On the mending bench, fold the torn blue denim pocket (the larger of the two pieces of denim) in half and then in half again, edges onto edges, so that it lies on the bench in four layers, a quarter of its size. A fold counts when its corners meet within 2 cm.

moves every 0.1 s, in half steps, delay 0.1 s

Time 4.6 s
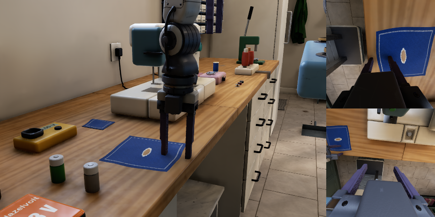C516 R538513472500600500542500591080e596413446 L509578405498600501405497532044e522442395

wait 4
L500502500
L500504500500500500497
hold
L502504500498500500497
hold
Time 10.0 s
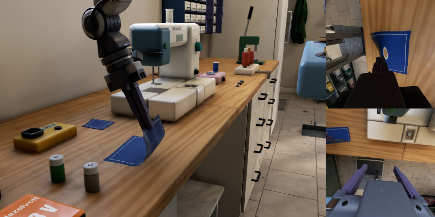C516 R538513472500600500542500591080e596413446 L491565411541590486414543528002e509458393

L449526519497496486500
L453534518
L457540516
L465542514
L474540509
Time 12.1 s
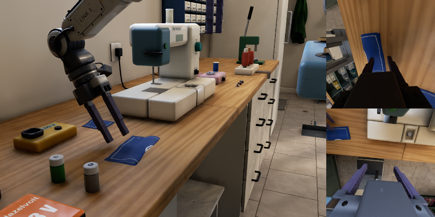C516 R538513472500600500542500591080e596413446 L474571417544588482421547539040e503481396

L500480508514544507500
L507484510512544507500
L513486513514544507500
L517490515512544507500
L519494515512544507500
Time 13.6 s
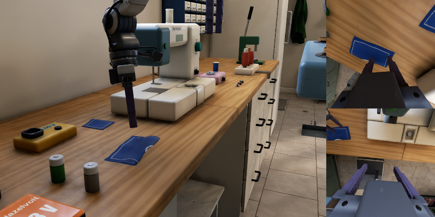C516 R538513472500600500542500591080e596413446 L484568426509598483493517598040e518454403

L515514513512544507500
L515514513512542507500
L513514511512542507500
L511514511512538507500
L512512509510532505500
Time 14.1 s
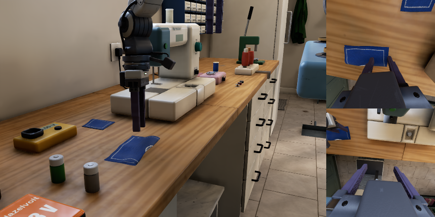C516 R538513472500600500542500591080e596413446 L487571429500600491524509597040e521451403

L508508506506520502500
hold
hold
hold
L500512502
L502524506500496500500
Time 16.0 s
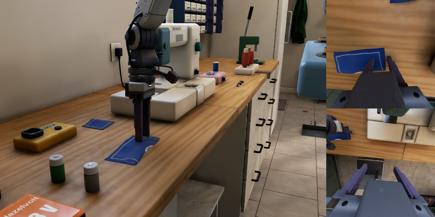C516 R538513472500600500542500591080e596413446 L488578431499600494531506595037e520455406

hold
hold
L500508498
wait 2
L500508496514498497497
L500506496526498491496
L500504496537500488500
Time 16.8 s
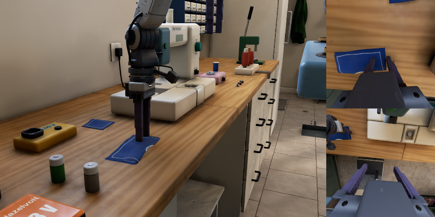C516 R538513472500600500542500591080e596413446 L488578431499600498531502595032e519453403

L500502496541500486497
L500502494541500486500
L500502494543500486497
L500502494543500486500
L500502494541500486497
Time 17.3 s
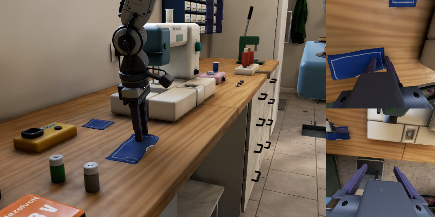C516 R538513472500600500542500591080e596413446 L488576430508596526530472591025e513451392

L500504496529500489500
L500506498516500495497
hold
L502506502502500498497
hold
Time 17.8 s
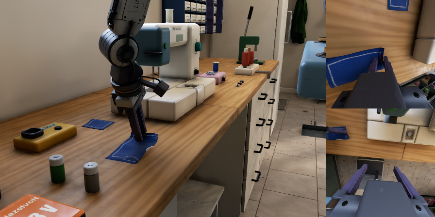C516 R538513472500600500542500591080e596413446 L487576429513590541528457586016e509453388

L502506502500500498497
hold
L502504500502500500497
hold
L502504500500500500497
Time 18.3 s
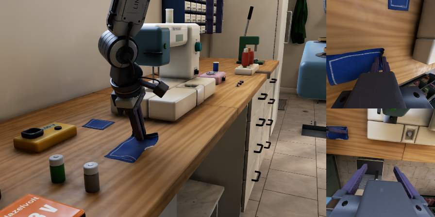C516 R538513472500600500542500591080e596413446 L487576429513590542528457586008e509453388

hold
hold
hold
hold
L500508500500500500497
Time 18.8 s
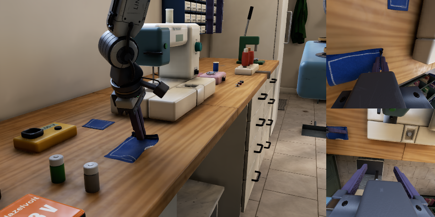C516 R538513472500600500542500591080e596413446 L488576430513590542528456586004e509453388

L500510498498500500500
L500500496490500501500
L500486494482500505505
L498464492476500509500
L496446492476500509500
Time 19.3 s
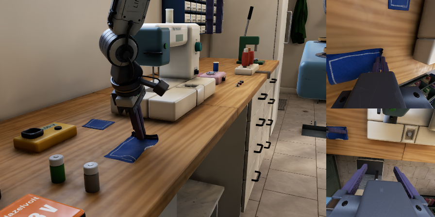C516 R538513472500600500542500591080e596413446 L488575429512593536528462588003e512450390

L495436488480500507500
L495436484
L493440476504500498500
L492446468518500493500
L490458463531500490500
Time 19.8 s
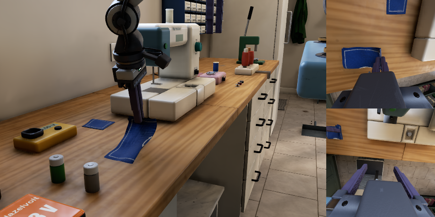C516 R538513472500600500542500591080e596413446 L486562425509595528529470591003e518440385

L488468461535500488500
L486478461537500490500
L488488465533500490500
L491494478522500493500
hold
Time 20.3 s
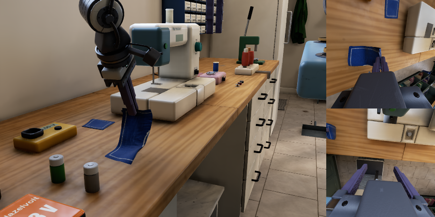C516 R538513472500600500542500591080e596413446 L484556417516585551526447581003e512441373

hold
hold
hold
L495502488510506497500
L487506473518512495500
L478516459520520493500
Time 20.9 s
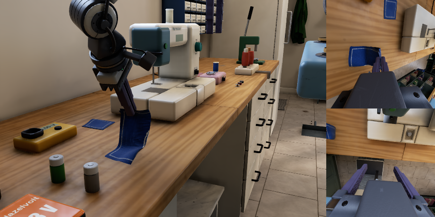C516 R538513472500600500542500591080e596413446 L483556416519581555526442577003e509444370

L476526453516526493500
L477538451508528496500
L478550453502524498500
L482558459
L484562465
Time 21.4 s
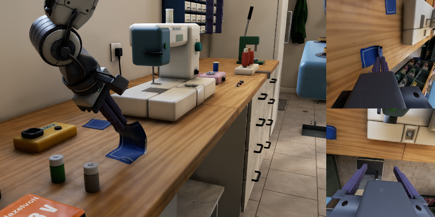C516 R538513472500600500542500591080e596413446 L478563406532575557537434566003e500457364

L485558473
L489550479
L493534486
hold
hold
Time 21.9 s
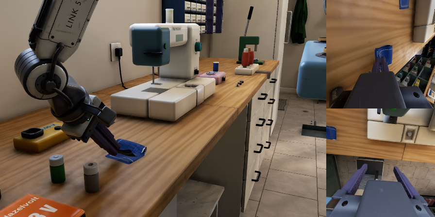C516 R538513472500600500542500591080e596413446 L475574401533575557537434566003e496465361

hold
hold
L502500504
L506500508500502500511
L505496510
L505494510
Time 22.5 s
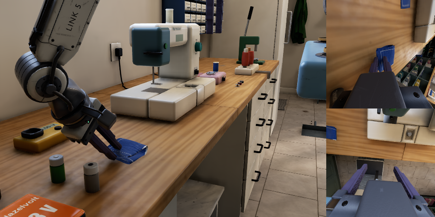C516 R538513472500600500542500591080e596413446 L476574401533576557538434565014e496465362

L504494506
L502496502
L495494490498500502500
L487490477494500504500
L482482469486500509500
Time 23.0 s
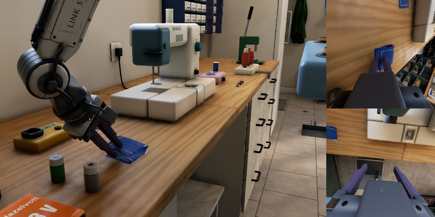C516 R538513472500600500542500591080e596413446 L475573401533577555539436566014e497464362

L480472469475500515530
L485460475467500518500
L493450488463500520500
L498450506463500522500
L499456526463500522500
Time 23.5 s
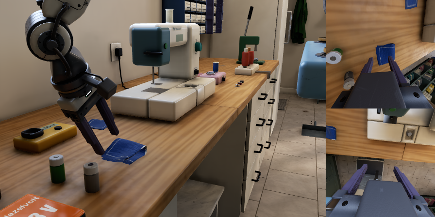C516 R538513472500600500542500591080e596413446 L473564397521591536546458578044e505449366

L502468542463500520500
L505480550463500520500
L511494555463500520500
L515506555465500520500
L516514549473500519500
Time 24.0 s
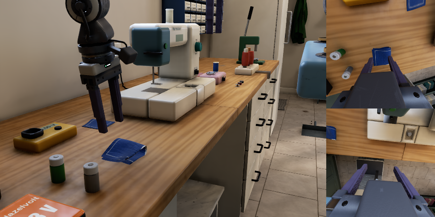C516 R538513472500600500542500591080e596413446 L474561407506599509550489586044e514442382

L514518541479500515500
L509514524
hold
hold
hold
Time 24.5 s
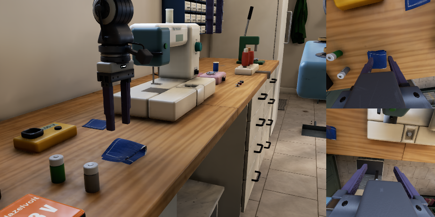C516 R538513472500600500542500591080e596413446 L476563412500600500551500586044e517443388

L502482500
L502462498500500500536
L504436494
L509418488
L519406475
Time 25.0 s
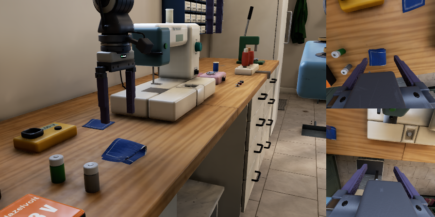C516 R538513472500600500542500591080e596413446 L477554411500600500551500586080e521437386

L530404459
L543418442
L552438429
L552462429
L545480436
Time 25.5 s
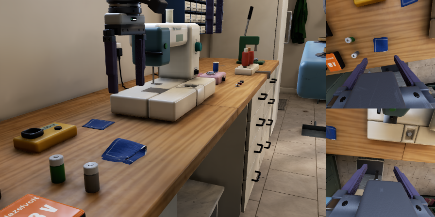C516 R538513472500600500542500591080e596413446 L486538399499600500551500586080e534424375

L530492459
hold
L504500494
hold
hold
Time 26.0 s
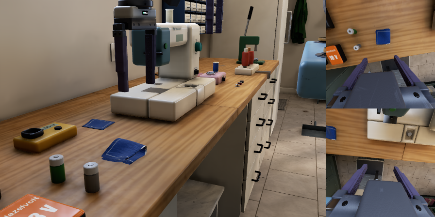C516 R538513472500600500542500591080e596413446 L489537394500600500551500586080e537421372

hold
hold
hold
hold
hold
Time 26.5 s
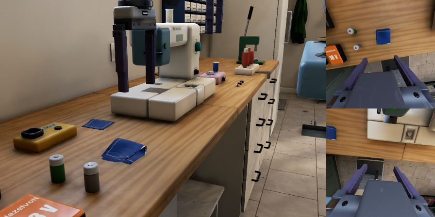C516 R538513472500600500542500591080e596413446 L489537394500600500551500586080e537421372

hold
hold
hold
hold
hold
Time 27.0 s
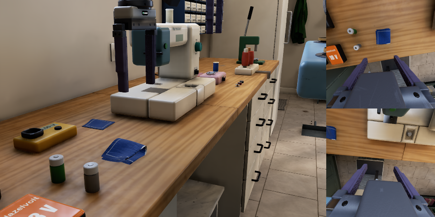C516 R538513472500600500542500591080e596413446 L489537394500600500551500586080e537421372

done
